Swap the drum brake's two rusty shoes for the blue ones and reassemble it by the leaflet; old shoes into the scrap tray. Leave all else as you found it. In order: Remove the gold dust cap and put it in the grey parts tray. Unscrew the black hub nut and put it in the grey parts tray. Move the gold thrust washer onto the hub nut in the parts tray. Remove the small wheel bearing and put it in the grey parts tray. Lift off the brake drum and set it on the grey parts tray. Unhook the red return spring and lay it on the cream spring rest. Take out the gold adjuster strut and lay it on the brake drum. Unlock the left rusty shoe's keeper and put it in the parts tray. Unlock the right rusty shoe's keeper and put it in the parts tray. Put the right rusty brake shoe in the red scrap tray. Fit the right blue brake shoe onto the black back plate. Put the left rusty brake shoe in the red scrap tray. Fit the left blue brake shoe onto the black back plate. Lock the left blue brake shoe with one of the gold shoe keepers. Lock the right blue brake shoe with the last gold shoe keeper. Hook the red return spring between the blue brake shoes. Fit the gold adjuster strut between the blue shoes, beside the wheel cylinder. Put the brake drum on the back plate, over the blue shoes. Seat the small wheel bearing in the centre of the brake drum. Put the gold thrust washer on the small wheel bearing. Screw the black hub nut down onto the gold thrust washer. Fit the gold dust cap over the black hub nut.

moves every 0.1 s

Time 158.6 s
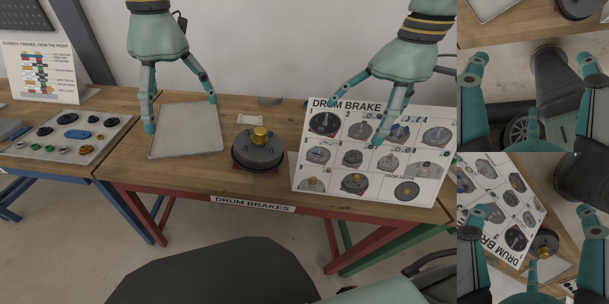C545 R575556336500600500403500476142t500418647i571541647m429541647e618502280 L470546333500600500597500524142t500582647i571459647m429459647e414502292 E486545

R499498498 L499499498
E490499
E465496
E434493
E412490
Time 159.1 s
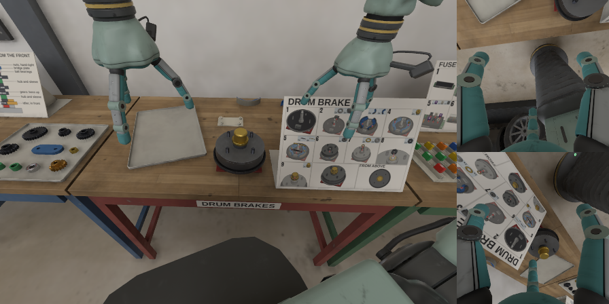C544 R557556347500600500408500461142t500418647i571541647m429541647e608502299 L454547327500600500592500540142t500582647i571459647m429459647e406502277 E477544

R500499499 E410490
E432493
hold
hold
hold
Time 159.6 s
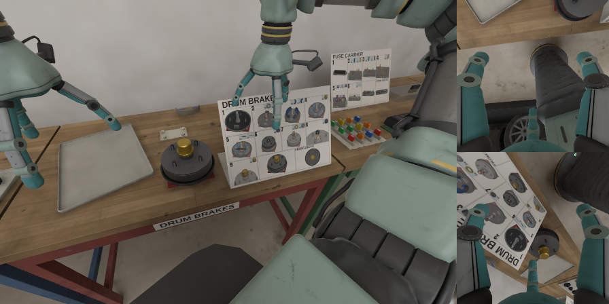C542 R522557359500600500423500436142t500418647i571541647m429541647e585503327 L428547310500600500577500564142t500582647i571459647m429459647e396503249 E460542

hold
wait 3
R500497498 L500497498
R500492498e498493501 L500492498e501495502
R500485498e498486502 L500485498e501487502
R500477498e498478502 L500478499e501479502
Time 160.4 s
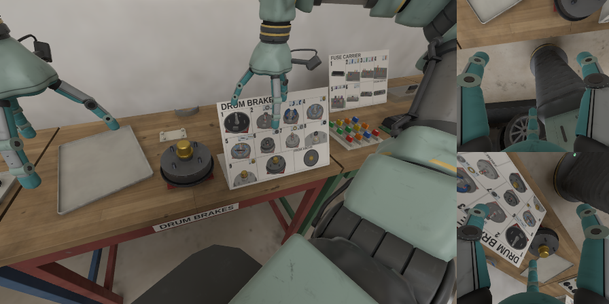C542 R521556359500600500423500436142t500418647i571541647m429541647e584503327 L428547310500600500577500564142t500582647i571459647m429459647e396504249 E460542

R500471498e497473501 L500472498e502474502
R500467498e496471500 L500468498e503472501
R500469498e497472500 L500469498e503473501
R500471498e497474501 L500472498e502475502
R500473498e497474501 L500474498e501476502
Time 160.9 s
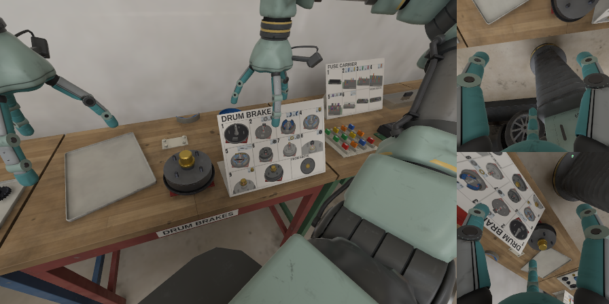C542 R521555359500600500423500436142t500418647i571541647m429541647e584503326 L428545310500600500577500564142t500582647i571459647m429459647e397503248 E460542

R500474499e498475502 L500475498e500477502
R500474499e498475502 L500475498e500476502
R500474498e498475502 L500474498e500476502
R500474498e498474502 L500474498e501476502
R500473498e497474502 L500473498e501475502
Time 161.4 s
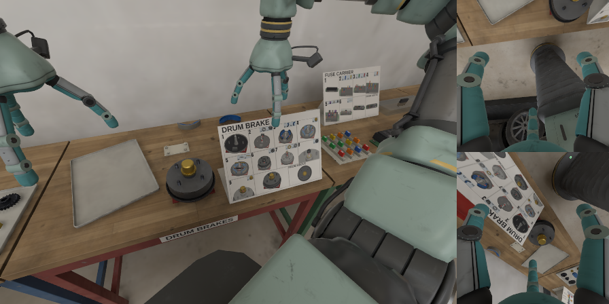C542 R521555359500600500423500436142t500418647i571541647m429541647e584503326 L428545310500600500577500564142t500582647i571459647m429459647e397503248 E460542

R500473498e497474502 L500473498e501475502
R500474498e498474502 L500474498e501475502
R500474498e498474502 L500475498e500476502
R500475498e498475503 L500476498e499477503
R500479498e499478504 L500480498e498480503
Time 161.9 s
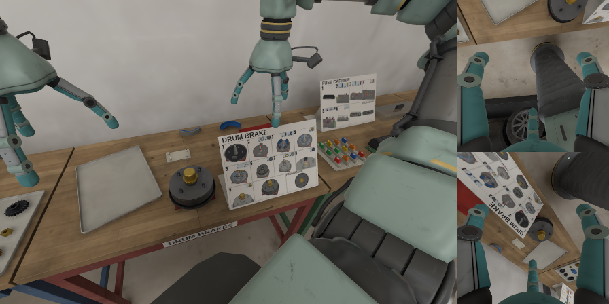C542 R521555359500600500423500436142t500418647i571541647m429541647e584503326 L428546310500600500577500564142t500582647i571459647m429459647e397503248 E460542

R500486498e499485504 L500486498e498486503
hold
hold
hold
hold
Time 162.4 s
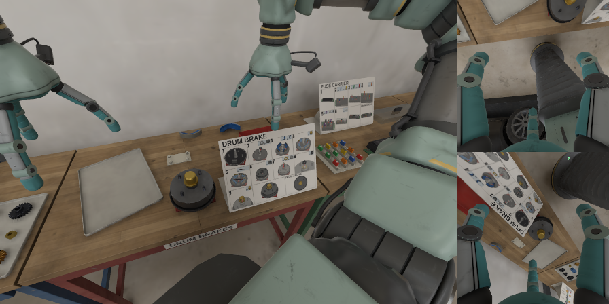C542 R521557359500600500423500436142t500418647i571541647m429541647e585503327 L428548310500600500577500564142t500582647i571459647m429459647e396503249 E460542

hold
hold
B501499497
B506496488
B513491472
B520485456
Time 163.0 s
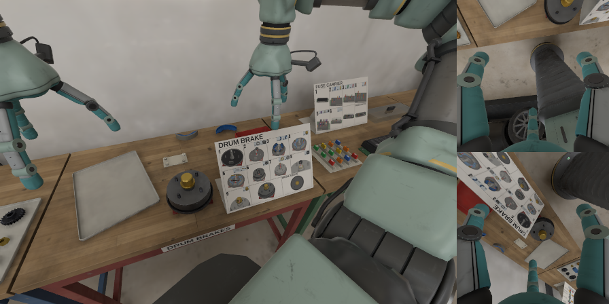C542 R521556360500600500423500436142t500418647i571541647m429541647e585503329 L428547311500600500577499564142t500582647i571459647m429459647e396503251 E460542

B525480443
B529477434
B530476430
B530476431
B527478437
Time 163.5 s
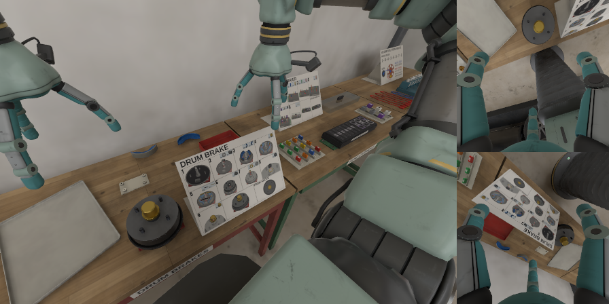C542 R522558359500600499423500436142t500418647i571541647m429541647e585503325 L428548310500600499577500564142t500582647i571459647m429459647e397503248 E460542

B523482446
B517486459
R498496494 B511492476
hold
hold
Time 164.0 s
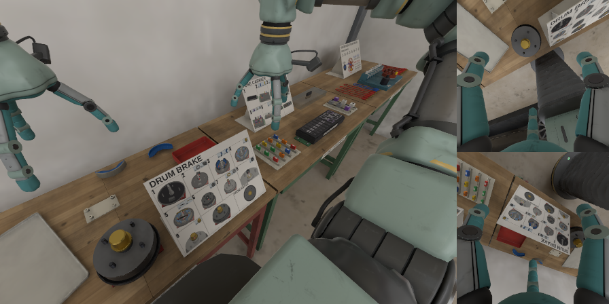C542 R521557358500600500423499436142t500418647i571541647m429541647e584503325 L427547309500600500577500564142t500582647i571459647m429459647e394503246 E460542

hold
hold
hold
hold
hold
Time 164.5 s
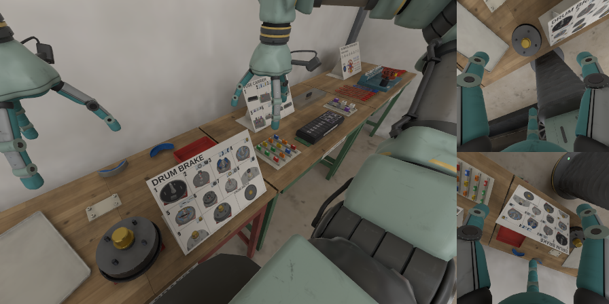C542 R521557359500600500423500436142t500418647i571541647m429541647e585503327 L428547310500600500577500564142t500582647i571459647m429459647e396503249 E460542

hold
hold
hold
hold
hold
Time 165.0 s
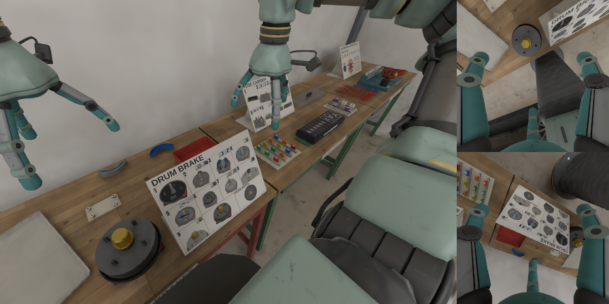C542 R521557359500600500423500436142t500418647i571541647m429541647e585503327 L428547310500600500577500564142t500582647i571459647m429459647e396503249 E460542

E505501
E526507
E558516
E589526
E608531
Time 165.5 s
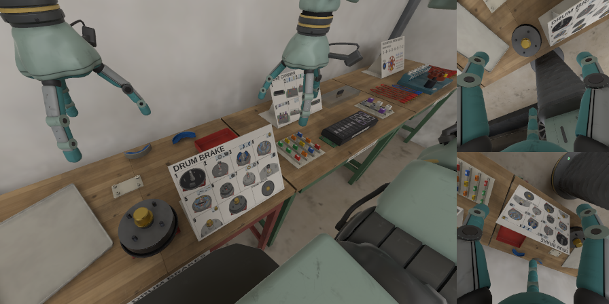C545 R545556353500600500412500452142t500418647i571541647m429541647e601502309 L444546322500600500587500549142t500582647i571459647m429459647e401502268 E471545

E607531
E586524
hold
hold
hold
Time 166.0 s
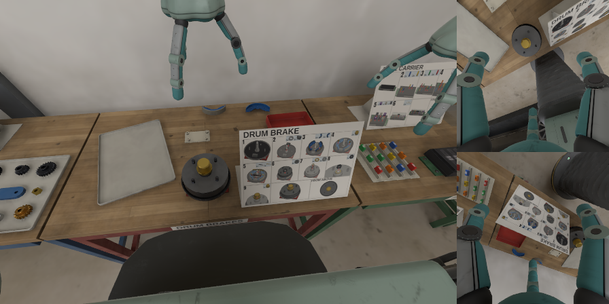C552 R590554325500600500400500491142t500418647i571541647m429541647e624500263 L485544338500600500600500510142t500582647i571459647m429459647e425500305 E494552

hold
hold
hold
hold
L496519500t500494500i495503500m505503500
L494539501t500488500i489506500m511506500
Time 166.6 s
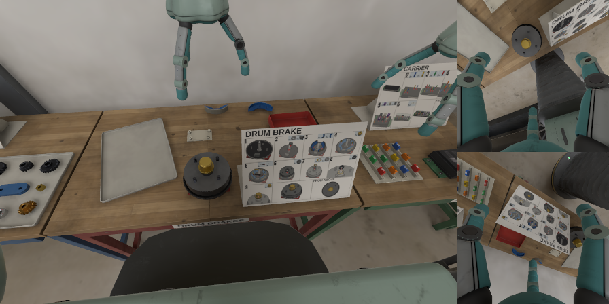C552 R591554325500600500400500492142t500418647i571541647m429541647e624500262 L486547338500600500600500509140t500578647i568461647m432461647e425500306 E495552

L491554502t500489500i490506500m510506500
L490555502t500491500i491505500m509505500
L489554501t500494500i490506500m510506500
L489553500t500495500i490506500m510506500
L490553500t500495500i491505500m509505500
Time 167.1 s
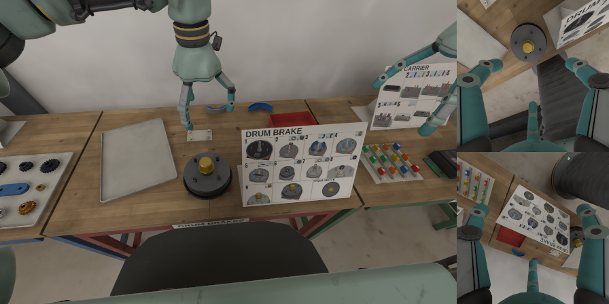C552 R591554324500600500400500492142t500418647i571541647m429541647e625500262 L482572340500600500600500509106t500565647i551470647m449470647e418516312 E495552

L490554500t500493500i491505500m509505500
L491555500t500492500i496502500m504502500
L491555501t500492500i496502500m504502500
L490554502t500492500e492540506
L490551502t500494500i486508499m514508499
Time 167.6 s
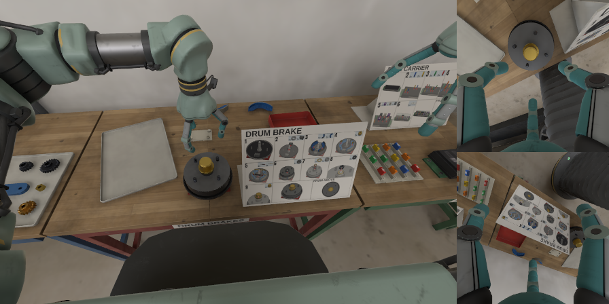C552 R591554324500600500400500492142t500418647i571541647m429541647e625500262 L478596341500600500600500509087t500553647i544474647m456474647e413532315 E495552

L492545501t500501500i499501500m501501500
L496539500t500498500i498502500m502502500
L498536499t500499500i505497500m495497500
L499533499
L498523499i503498500m497498500
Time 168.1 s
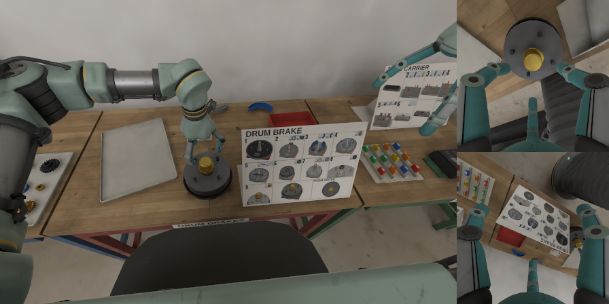C552 R591553324500600500400500492142t500418647i571541647m429541647e625499262 L477614341500600500600500509083t500551647i542475647m458475647e411544317 E495552

hold
hold
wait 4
L499498498
L499497497
hold
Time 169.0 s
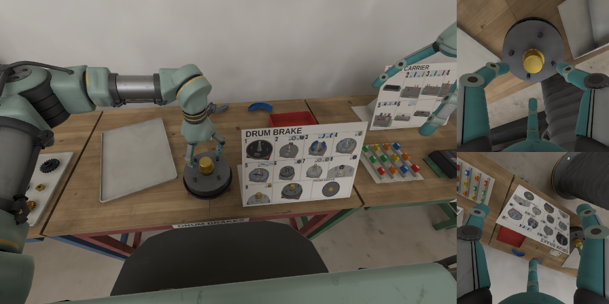C552 R591553324500600500400500492142t500418647i571541647m429541647e625499262 L477615341500600500600500509085t500551647i543475647m457475647e411546317 E495552

L498498498
hold
hold
L500511499t500496500i497502500m503502500
L502523500t500490500i496502500m504502500
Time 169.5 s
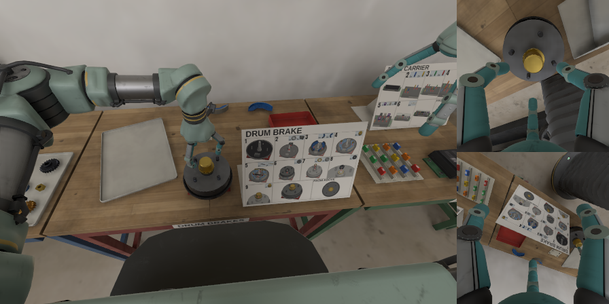C552 R591553324500600500400500492142t500418647i571541647m429541647e625499262 L477616341500600500600500509084t500550647i543475647m457475647e411546317 E495552

L502533500t500495500i496503500m504502500
L502534501t500495500i496503500m504503500
L501534501501501500500t500497500i496503500m504503500
L500532500t500498500i498501500m501501500
L499522499t500490498i488506498m511506498
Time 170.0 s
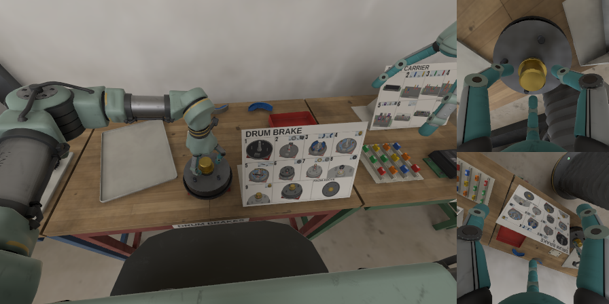C552 R591553324500600500400500492142t500418647i571541647m429541647e625499262 L478631342500600500600500508069t500542647i537479647m462479647e413556317 E495552

L499510499t500499500i498501500m502501500
hold
hold
Lt500502500
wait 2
Lt500495500i496502500m504502500
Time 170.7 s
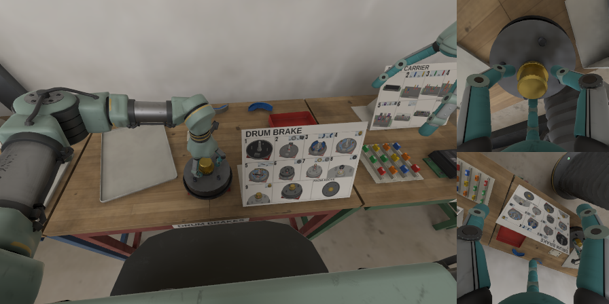C552 R591553324500600500400500492142t500418647i571541647m429541647e625500262 L478634342500600500600500508065t500541647i535480647m465480647e414558317 E495552

Lm505502500
Lt500494500i495503500m505503500
Lt500494500i495503500m505503500
Lt500494500i495503500m505503500
Lt500494500i495503500m505503500
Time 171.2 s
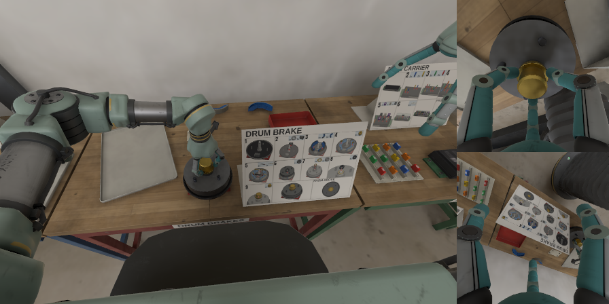C552 R591553324500600500400500492142t500418647i571541647m429541647e625499262 L478634342500600500600500508049t500532647i528484647m472484647e414558317 E495552

Lt500494500i495503500m505503500
Lt500494500i498501500m505503500
Lt500500499i500500499m505503500
Lt500497499i498502499m501501499
Lt500483493i479512491m518511491
Lt500470486i465520479m532519479
Lt500460476i454526463m543525463
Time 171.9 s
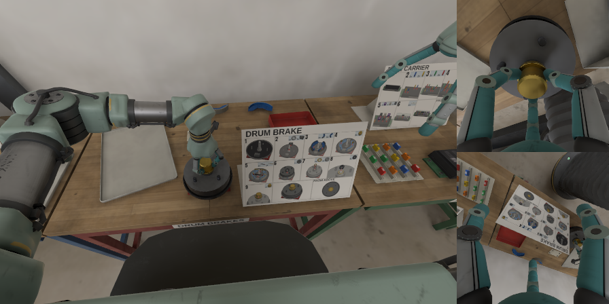C552 R591553324500600500400500492142t500418647i571541647m429541647e624499262 L478634342500600500600500508038t500527647i525485646m478488646e414558317 E495552

Li456526464m542524465
hold
Lt500463477
hold
L499496499
L499494499
L499492499
L499490499
L499492499
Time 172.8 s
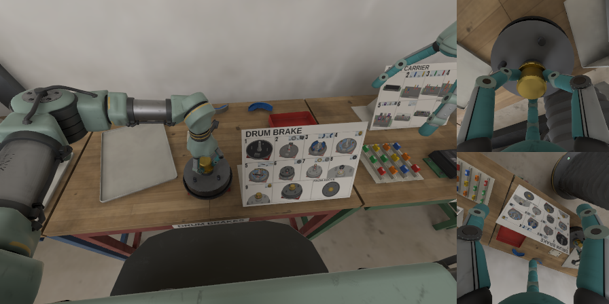C552 R591553324500600500400500492142t500418647i571541647m429541647e625499262 L478632342500600500600500508037t500526646i524484646m478488646e414557317 E495552

L500492499i457528465m542523466
L500492499
L500491499
L499487499
L499481499
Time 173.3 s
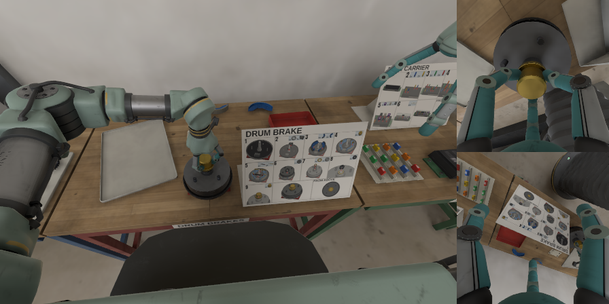C552 R591553324500600500400500492142t500418647i571541647m429541647e625499262 L478629342500600500600500508037t500526646i525485646m479487646e413554317 E495552

L499477499
L500475499
L499476499
L499477499
L499484498
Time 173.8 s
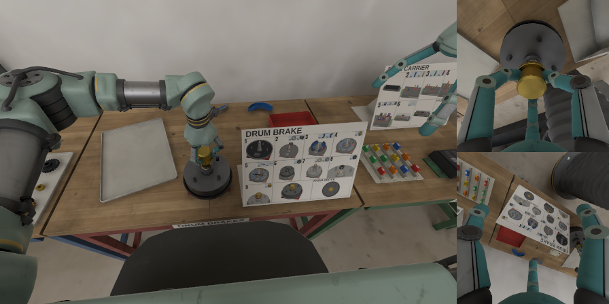C552 R591553324500600500400500492142t500418647i571541647m429541647e625500262 L478619342500600500600500508037t500526646i525485646m479487646e413548317 E495552

hold
hold
hold
L488500498
L477500497
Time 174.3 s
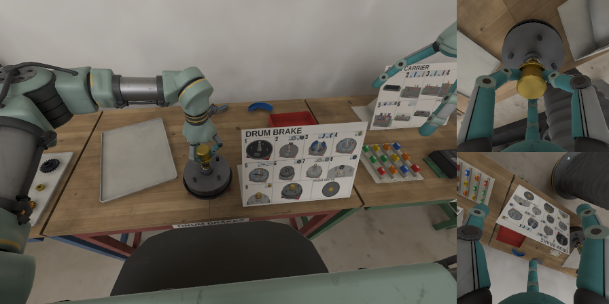C552 R591553324500600500400500492142t500418647i571541647m429541647e624499262 L476617342500600500600500508037t500526646i525485646m479487646e412547317 E495552

L462500495e470503488
L453500494500500500500
L448501494i458529464m542523465
L447502495
L447502495
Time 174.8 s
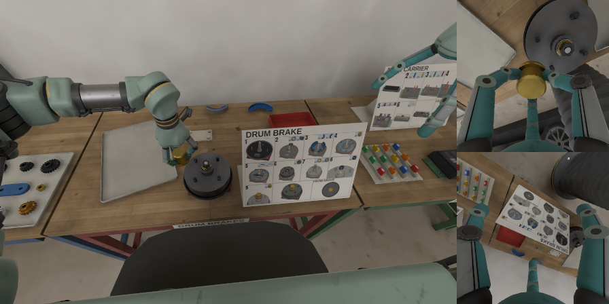C552 R591554324500600500400500492142t500418647i571541647m429541647e625500262 L456619341500600500600500508037t500526646i526486646m479487646e396548309 E495552

L446501496
L445501495
L444501495
L444501495
L444502495i456527464m540524466
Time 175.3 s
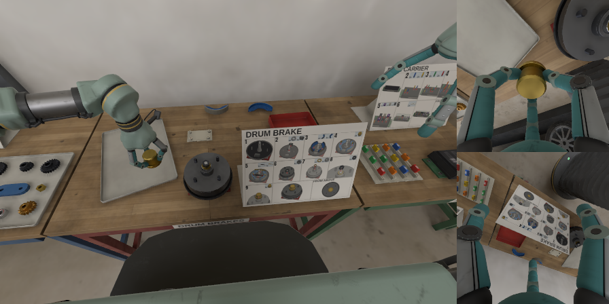C552 R591554324500600500400500492142t500418647i571541647m429541647e625500262 L432620339500600500600500508037t500526646i526486646m480487646e380547297 E495552

L445505496
L446508496
L447512496499499501500
L449514497
L450517497
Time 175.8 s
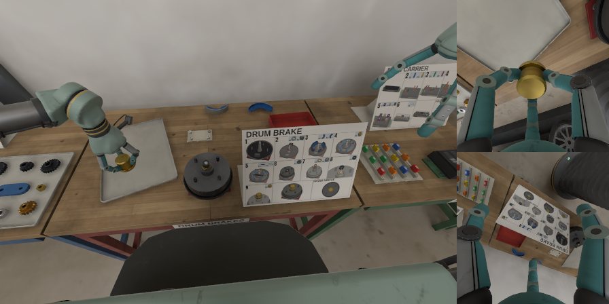C552 R591554325500600500400500492142t500418647i571541647m429541647e625500262 L409625338499600499600501509037t500526646i525485646m479487646e369548284 E495552

L451520496
L452525496
L454529497
L460535498
L466540498
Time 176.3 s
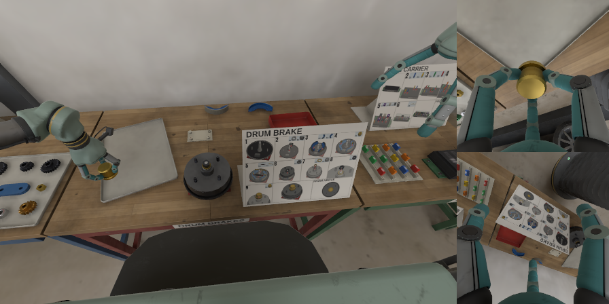C552 R591554325500600500400500492142t500418647i571541647m429541647e625500262 L389638338499600499600501509037t500526646i525485646m479487646e364553277 E495552

L475545498
L482547497
L491541497
L496531497
L499516498
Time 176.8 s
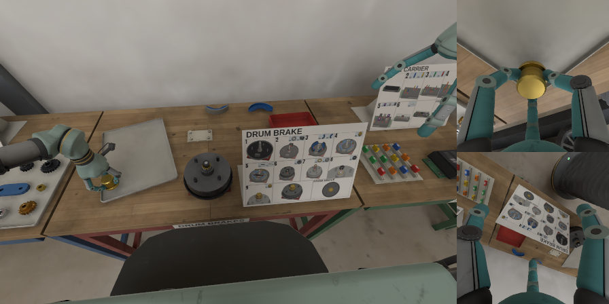C552 R591554325500600500400500492142t500418647i571541647m429541647e625500262 L382656337499600499600501509037t500526646i525485646m479487646e366563277 E495552

L500506499
hold
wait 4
L501499499
L502499499
hold
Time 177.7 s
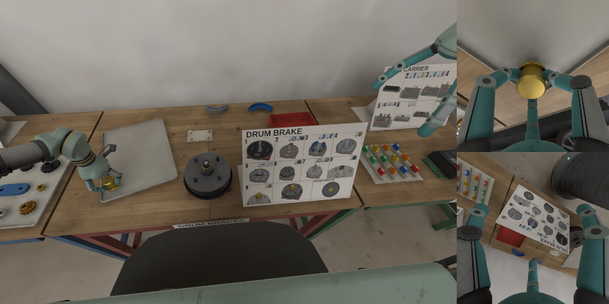C552 R591554325500600500400500492142t500418647i571541647m429541647e625500262 L383657337499600499600501509037t500526646i525485646m479487646e366564277 E495552

hold
Lt501463478m539524467
L500498499500500499500
hold
L500500499
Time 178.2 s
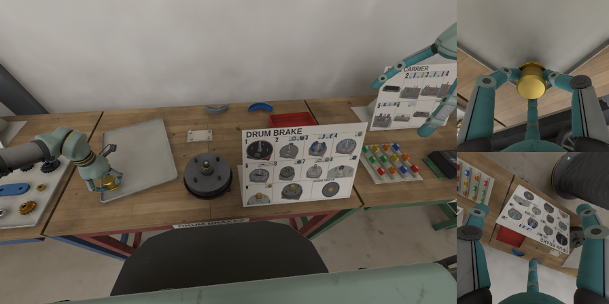C552 R591554325500600500400500492142t500418647i571541647m429541647e625500262 L383657337500600499600500509037t500526646i525485646m479487646e366564277 E495552

L500501499
L501502499
L501503499
L501503499
L500503499
